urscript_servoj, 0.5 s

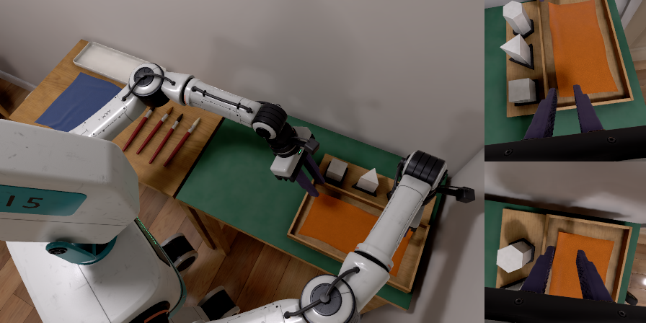R joints 106 27 -109 43 -81 92 -100, 638 -347 83, 7 -16 -99, -92 -40 0, 39. L joints 102 5 -95 71 103 -60 0, 546 -138 87, 20 -46 -87, -92 -40 0, 29. Torso joints 198. Base. Camera 214 -354 959, 23 41 -88, 77 -63 -8
servoj([1.8570, 0.4657, -1.9002, 0.7550, -1.4223, 1.5974, -1.7369]) # right
rq_move(176) # right
servoj([1.7823, 0.0832, -1.6573, 1.2469, 1.7901, -1.0481, -0.0046]) # left
rq_move(196) # left
set_torso([0.198])
set_base([0.000, 0.000, 0.0000])

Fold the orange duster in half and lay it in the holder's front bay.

servoj([1.9350, 0.4424, -1.8879, 0.7298, -1.4080, 1.6902, -1.7497]) # right
servoj([1.8656, 0.1488, -1.6125, 1.3146, 1.8449, -1.1233, 0.0107]) # left
rq_move(175) # left
set_base([0.000, 0.000, -0.0001])
